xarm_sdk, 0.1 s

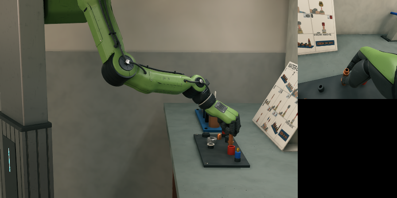R 480 -445 68, 39 16 -91, 39 -92 0, 2, tips 15 35 124, 16 60 125, 6 44 69, -10 40 61. Base. Camera -718 -1670 560, 55 80 -22, 82 -57 1
arm.set_servo_cartesian([480.0, -445.2, 67.6, -179.9, -24.9, 22.7])
arm.set_gripper_position(19)
arm.move_thumb(15.5, 34.7, 124.1)
arm.move_index(15.6, 60.0, 124.7)
arm.move_middle(6.4, 43.8, 68.9)
arm.move_ring(-10.0, 40.3, 61.1)
base.move(0.0, 0.0, 0.0)

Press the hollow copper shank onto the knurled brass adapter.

arm.set_servo_cartesian([480.1, -445.5, 68.5, -180.0, -24.9, 22.7])
arm.set_gripper_position(0)
arm.move_thumb(16.5, 44.8, 121.1)
arm.move_index(16.6, 52.3, 122.6)
arm.move_middle(6.4, 43.8, 66.3)
arm.move_ring(-10.0, 40.4, 59.1)
